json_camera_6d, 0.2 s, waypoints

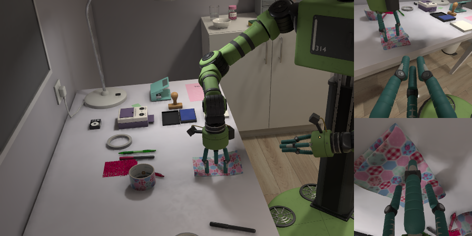R 130 162 1319, 7 88 48, -8 48 -87, 56. L 350 91 1290, -86 10 50, 20 -84 50, 16. Camera 801, -7 -87 -48
{"right": {"position": [0.130, 0.162, 1.319], "rotation": [0.994, -0.022, -0.107, -0.083, 0.482, -0.872], "gripper": 0.056}, "left": {"position": [0.350, 0.091, 1.290], "rotation": [-0.469, -0.530, -0.707, 0.195, -0.843, 0.502], "gripper": 0.016}}

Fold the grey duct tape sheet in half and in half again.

{"right": {"position": [0.129, 0.153, 1.314], "rotation": [0.994, -0.019, -0.109, -0.086, 0.485, -0.870], "gripper": 0.056}, "left": {"position": [0.350, 0.092, 1.291], "rotation": [-0.470, -0.529, -0.707, 0.195, -0.843, 0.502], "gripper": 0.016}}
